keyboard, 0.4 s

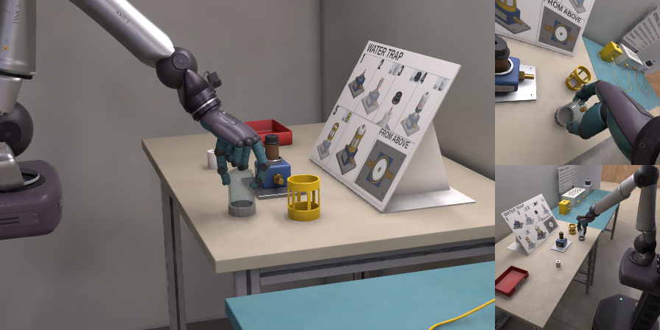R -26 427 1471, 0 100 0, 93 0 -38, 42, tips 15 17 124, 24 74 125, 6 75 125, -10 43 56, -22 42 51. Base. Camera 494, -1 26 96, 100 3 0

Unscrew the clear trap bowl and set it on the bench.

> z21 thumb 0 -20 1 index 1 16 1 middle 0 18 1 ring 0 -2 4 little 0 -2 2
